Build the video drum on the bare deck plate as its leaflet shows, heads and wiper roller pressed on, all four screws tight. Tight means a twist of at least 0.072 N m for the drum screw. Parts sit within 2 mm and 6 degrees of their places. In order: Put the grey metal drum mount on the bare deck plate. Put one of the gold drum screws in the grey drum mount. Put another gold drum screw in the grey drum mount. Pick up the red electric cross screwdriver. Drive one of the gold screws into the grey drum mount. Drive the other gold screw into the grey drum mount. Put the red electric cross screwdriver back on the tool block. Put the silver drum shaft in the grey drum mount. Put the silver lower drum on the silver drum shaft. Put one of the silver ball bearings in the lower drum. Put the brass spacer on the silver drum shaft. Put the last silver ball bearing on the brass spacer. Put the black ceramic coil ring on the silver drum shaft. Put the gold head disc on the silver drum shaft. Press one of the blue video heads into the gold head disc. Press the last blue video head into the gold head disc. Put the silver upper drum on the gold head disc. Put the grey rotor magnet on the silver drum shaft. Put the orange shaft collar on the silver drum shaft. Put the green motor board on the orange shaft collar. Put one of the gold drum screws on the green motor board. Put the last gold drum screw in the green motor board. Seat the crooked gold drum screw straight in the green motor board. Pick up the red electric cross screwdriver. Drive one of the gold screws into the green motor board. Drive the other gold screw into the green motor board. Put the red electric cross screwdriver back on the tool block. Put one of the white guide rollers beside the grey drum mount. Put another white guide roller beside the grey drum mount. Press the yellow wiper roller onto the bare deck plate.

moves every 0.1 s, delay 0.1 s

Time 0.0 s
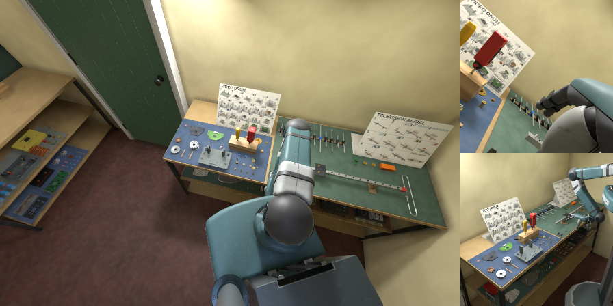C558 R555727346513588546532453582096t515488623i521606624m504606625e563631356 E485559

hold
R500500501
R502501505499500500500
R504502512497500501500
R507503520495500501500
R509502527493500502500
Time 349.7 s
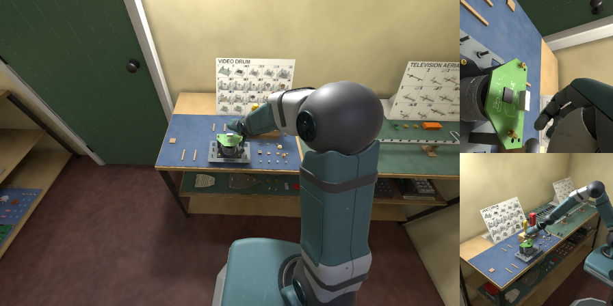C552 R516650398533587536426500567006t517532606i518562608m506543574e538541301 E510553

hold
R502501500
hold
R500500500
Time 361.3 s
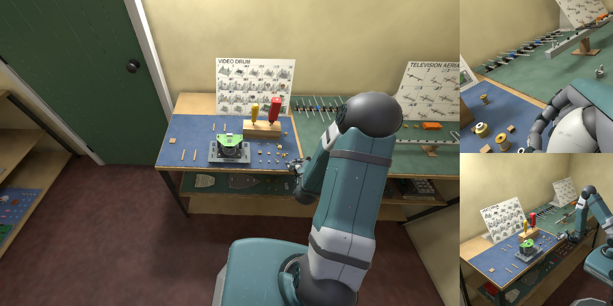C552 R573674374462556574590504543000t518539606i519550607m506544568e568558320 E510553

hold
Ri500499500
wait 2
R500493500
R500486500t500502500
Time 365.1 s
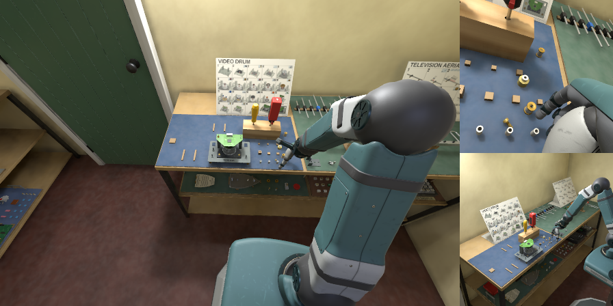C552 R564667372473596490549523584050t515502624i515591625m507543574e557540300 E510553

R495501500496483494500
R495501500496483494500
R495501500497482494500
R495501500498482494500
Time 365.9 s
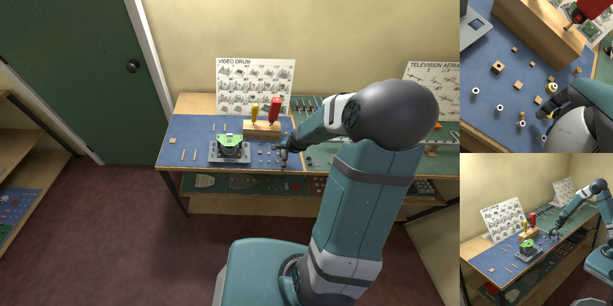C552 R561668371496597475514526596050t515502624i515591625m507543574e556541302 E510553

hold
R500500500
R500501500
R499503499
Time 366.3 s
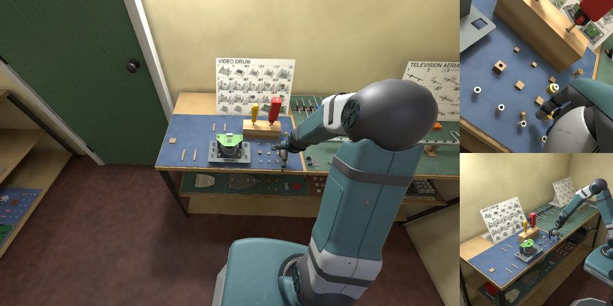C552 R561669371496597475513526596050t515502624i515591625m507543574e556541302 E510553

R499506499
R499508499500499500500
R499508498
R499508499
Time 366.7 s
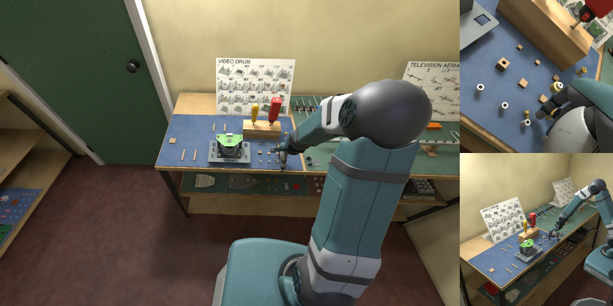C552 R561672371497597475513526596050t515502624i515591625m507543574e556542304 E510553

R499507500
R497505501
R495502501500499500500
R493500501500498500500
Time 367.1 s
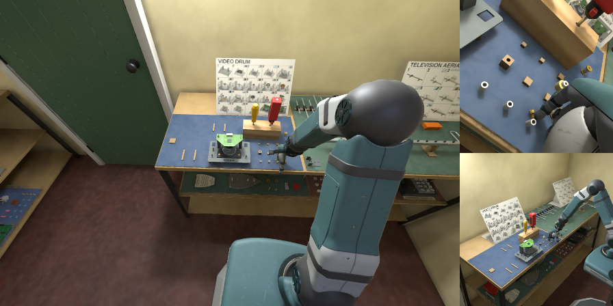C552 R560674371497597475512525596050t515502624i515591625m507543574e555543306 E510553

R493500501500498500500
R493500501500498500500
R493500501
R493500502500498500500
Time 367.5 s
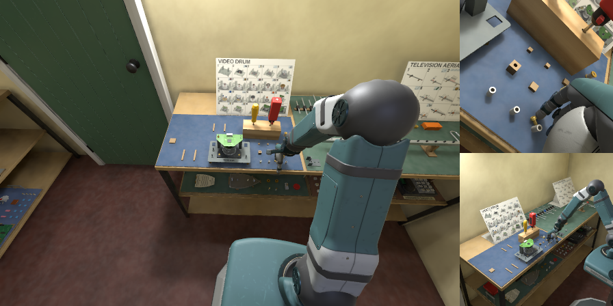C552 R557674371497597475509525596050t515502624i515591625m507543574e554543306 E510553

R493500502
R494500501500499500500
R495500501500499500500
hold
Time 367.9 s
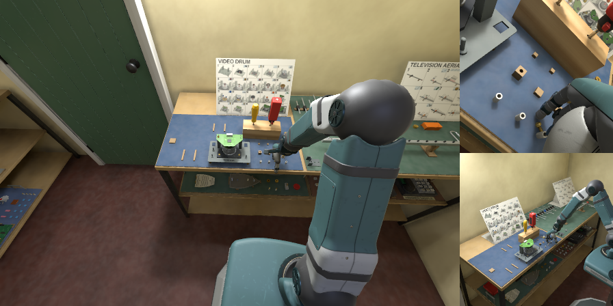C552 R554674372498597475507525596050t515502624i515591625m507543574e553543307 E510553

hold
hold
R499496500
R500492500t500502499i500496496
R501493500501503501500t501507494i501488483
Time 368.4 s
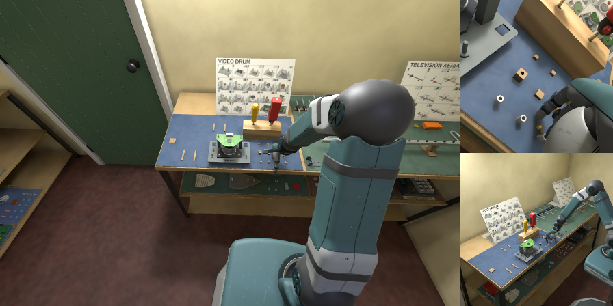C552 R554672372498597475507525596049t515503624i515590625m507543574e553543305 E510553

R503496501503506502500t501512485i501488483
R504498503505507502500t501511484i501491488
R504500503506508503500t500510488i501490496
R505501503506508503500t501511495i501489500
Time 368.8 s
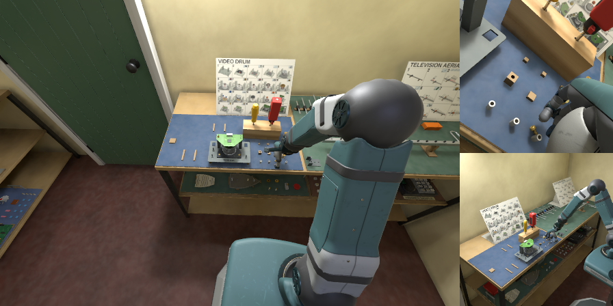C552 R555671373493598482516519597027t516517608i516574608m507543574e554542304 E510553

R505502503506507503500t501510498i501489500
R504503503506507502500t501510499i500495500
R504503503506506502500i501496500
R505503502506506502500i500498500
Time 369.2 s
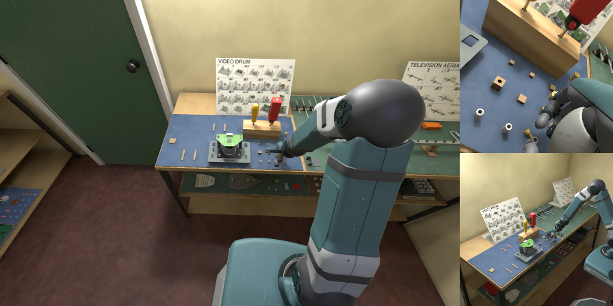C552 R557672375488599491525512596010t517529606i518564608m507543574e555542305 E510553

R505503502507505502500t500496500i501496499m500500499
R504504503507505502500t500503498i501491496m500500497
R504504503506504502500t500500499i500498499m499500500
R505505503506504501500t501507498i501496498m500500499
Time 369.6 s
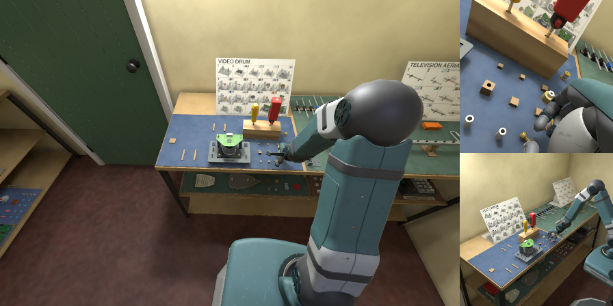C552 R558674377485599502532504595005t517531605i519558606m506543573e556543306 E510553

R504505502506504501500t500501501i499505502m500500502
R503505502505503501500
R502505501504502501500
hold
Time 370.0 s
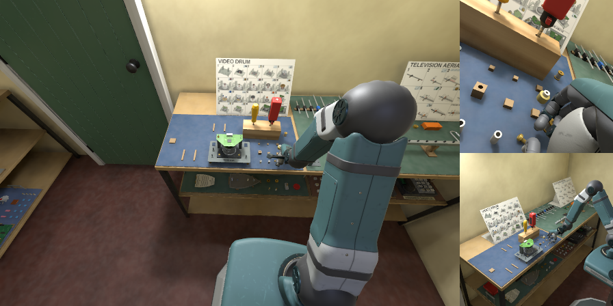C552 R560676378483598510537497593006t517532606i518562607m506543574e557545309 E510553

hold
hold
R496502503500499500500
R491505505500497500500
R493510503
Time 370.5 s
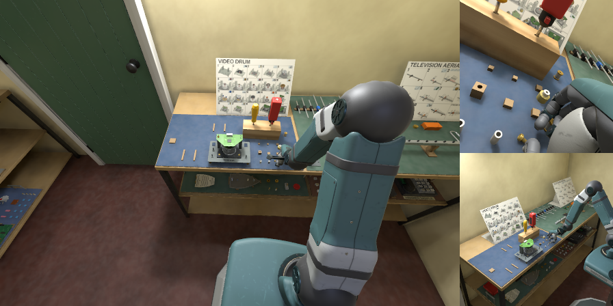C552 R559676379483598510536496593006t517532606i518563608m506543574e556546310 E510553

R497514501
R500511500
R500506500
hold
